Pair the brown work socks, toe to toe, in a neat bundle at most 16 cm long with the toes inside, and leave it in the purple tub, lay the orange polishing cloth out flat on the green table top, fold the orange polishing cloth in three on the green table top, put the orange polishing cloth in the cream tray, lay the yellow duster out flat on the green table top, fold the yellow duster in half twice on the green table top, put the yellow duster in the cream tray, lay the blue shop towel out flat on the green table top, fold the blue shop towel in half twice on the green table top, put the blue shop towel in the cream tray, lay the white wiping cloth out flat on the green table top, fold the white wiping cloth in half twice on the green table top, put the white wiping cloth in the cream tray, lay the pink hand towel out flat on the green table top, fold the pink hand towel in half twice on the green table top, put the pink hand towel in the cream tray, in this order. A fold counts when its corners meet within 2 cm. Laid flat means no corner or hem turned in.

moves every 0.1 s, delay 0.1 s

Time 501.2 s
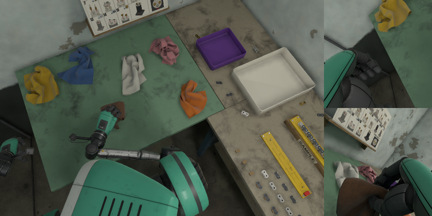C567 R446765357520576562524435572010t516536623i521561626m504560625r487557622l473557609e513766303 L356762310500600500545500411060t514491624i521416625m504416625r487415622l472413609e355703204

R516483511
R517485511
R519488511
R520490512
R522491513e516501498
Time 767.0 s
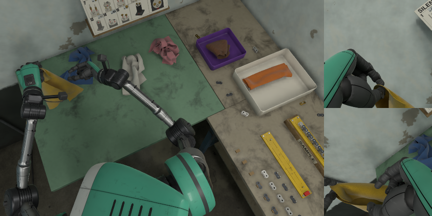C567 R409718378404515475482534592016t515525624i515568626m506544574r490540566l478539559e520747327 L384707379479571568521571432000t513460623i517447624m507455563r490457556l478458551e378735260

R482495499496503501500t500501500
R482497500496503501500e488493503
R488498500497503501500
hold
R500500499
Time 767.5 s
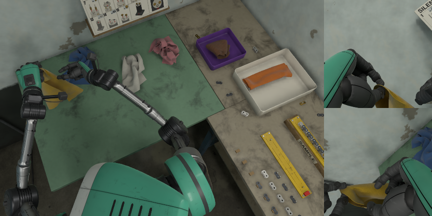C567 R401716378403512479486540590015t515526624i515568626m506544574r490540566l478539559e514745328 L384707379479571568521571432000t513460623i517447624m507455563r490457556l478458551e378735260

hold
hold
hold
hold
hold
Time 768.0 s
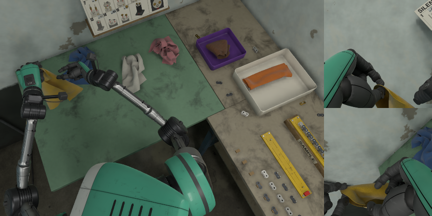C567 R401716378403512479486540590014t515526624i515568626m506544574r490540566l478539559e514745328 L384707379479571568521571432000t513460623i517447624m507455563r490457556l478458551e378735260

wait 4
Ri500499500
R497498496t500501500
R494497492t500502500i500498500
R491496490t500504499i500494498e498497502
R491498492t500501500i500498500
R492499494e501494505
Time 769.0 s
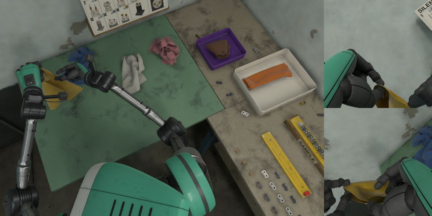C567 R399715375403512479486540590010t515529624i516564625m506544574r490540566l478539559e513744328 L384707379479571568521571432000t513460623i517447624m507455563r490457556l478458551e378735260

R492500495
R492500497e500493505
R491501497
R491501499e500493506
R492501499
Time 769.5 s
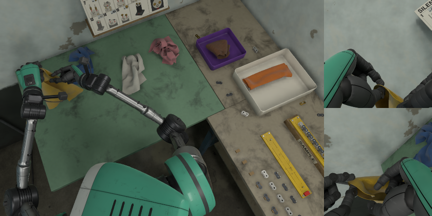C567 R395716373403512479486540590011t515528624i516565626m506544574r490540566l478539559e512742330 L384707379479571568521571432000t513460623i517447624m507455563r490457556l478458551e378735260

R495501500
hold
hold
hold
hold
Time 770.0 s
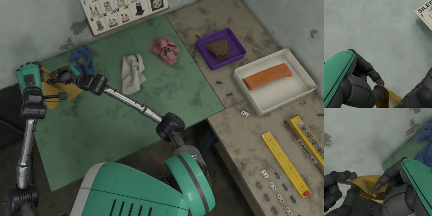C567 R393716373403512479486540590011t515528624i516565626m506544574r490540566l478539559e512741330 L384707379479571568521571432000t513460623i517447624m507455563r490457556l478458551e378735260

Rt500502500i500496500
Rt500505500i500493500
Ri500493500
Rt500504500i501493499
Rt500504500i501493499
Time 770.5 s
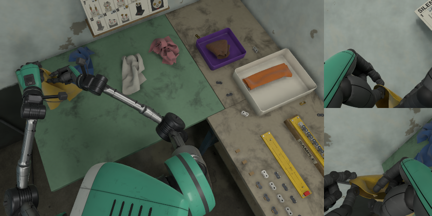C567 R393716373403512479486540590003t515533624i516558626m506544574r490540566l478539559e512741330 L384707379479571568521571432000t513460623i517447624m507455563r490457556l478458551e378735260

Rt500504500i501494500
Rt500504500
Rt500505500i501495499
Rt500505500i501495498
Rt500506500
